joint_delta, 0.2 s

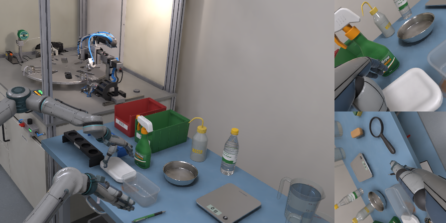R joints 86 37 101 107 36 57 5, 624 70 1056, 61 79 10, 34 -14 -93, 26, tips 55 104 74, 27 140 93, 4 150 97, -18 141 93, -40 121 80. L joints 125 71 53 104 39 81 -128, 589 390 922, 6 0 -100, -81 -59 -5, 93, tips 15 18 118, 22 -111 115, 4 -113 118, -13 -113 115, -28 -108 94. Torso joints 730. Camera 622 -925 1757, 10 91 -41, 99 -6 10

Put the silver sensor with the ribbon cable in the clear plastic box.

R499501500500501499500499t500500500i500500500m500500500r500500500l500500500 L514450508529459604493498t500487504i499513506m500513505r500511505l500514508
